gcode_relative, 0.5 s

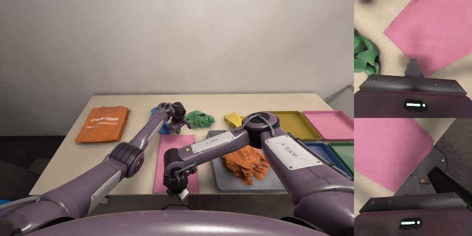R 249 -9 77, 0 0 -100, -74 -68 0, 0. L 580 -16 77, 0 0 -100, -71 70 0, 0. Base. Head 0 50. Camera 131 -16 761, 64 1 -77, 0 -100 -1

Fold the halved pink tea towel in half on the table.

T1 G91 G1 X64.7 Y-25.4 Z14.4 A-0.1 B0.1 C-15.5 S15.0
T2 G91 G1 X1.6 Y25.1 Z8.4 A0.1 B0.0 C15.8 S15.0
